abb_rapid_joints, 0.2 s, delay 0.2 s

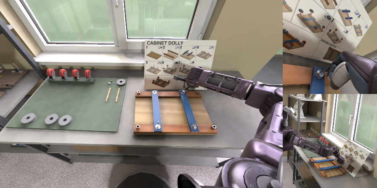R joints 69 71 -84 101 42 -72 87, 502 -397 71, 0 0 -100, 71 -71 0, 0, tips 18 37 68, 14 42 105, 5 37 63, -8 34 56, -18 33 50. Torso joints 581. Base. Head -15 49. Camera 127 -23 559, 63 -17 -75, -26 -97 0
MoveAbsJ [68.9,70.7,-83.7,101.5,42.2,-72.5,86.6], vmax, fine, tool0;
g_MoveTo 0.0;
Set_thumb [17.6,37.1,67.6];
Set_index [14.1,42.3,105.2];
Set_middle [4.8,36.7,62.7];
Set_ring [-8.4,33.7,55.6];
Set_little [-18.4,33.0,50.2];
Set_torso [581.2];
Set_base [0.0,0.0,0.0];
Set_head [-15.0,48.9];

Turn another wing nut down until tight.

MoveAbsJ [67.6,72.3,-83.6,107.8,40.7,-75.4,90.5], vmax, fine, tool0;
Set_thumb [18.0,37.0,67.4];
Set_index [12.9,47.8,105.6];
Set_middle [4.8,36.7,62.6];
Set_ring [-8.6,33.6,55.4];
Set_little [-18.4,32.5,50.3];
Set_base [-0.3,-0.1,0.0];
Set_head [-14.9,48.9];
